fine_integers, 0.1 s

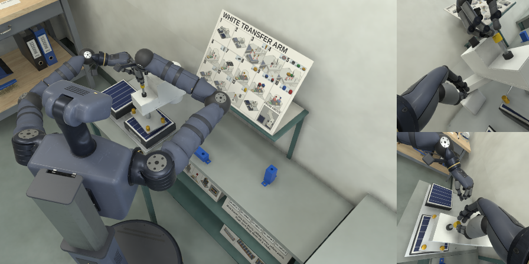R 526 -3 1067, 0 0 -100, 84 54 0, 9, tips 15 35 124, 23 59 126, 7 59 126, -10 40 65, -22 39 59. L 653 83 987, 20 -48 -85, -31 79 -52, 0, tips 11 -40 124, 23 -48 125, 6 -51 125, -10 -41 61, -22 -40 55. Base. Camera -496 -497 2101, 61 15 -78, 22 -98 -2
52634,-318,106736,-15038,-27563,56,858,1517,3536,12445,2339,5872,12574,660,5916,12562,-953,4030,6526,-2158,3858,5933,65270,8275,98725,-5510,28742,-8034,0,1133,-4002,12409,2318,-4844,12465,631,-5098,12537,-967,-4074,6090,-2151,-4032,5530,0,0,0

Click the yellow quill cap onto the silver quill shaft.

52661,-319,106689,-15031,-27557,59,0,1519,3967,12445,2344,5316,12576,651,5321,12566,-957,4058,6591,-2146,3866,6002,65295,8275,98707,-5512,28745,-8030,0,1065,-4291,12303,2325,-4859,12492,605,-4932,12419,-975,-4040,6148,-2128,-4031,5524,-1,0,0
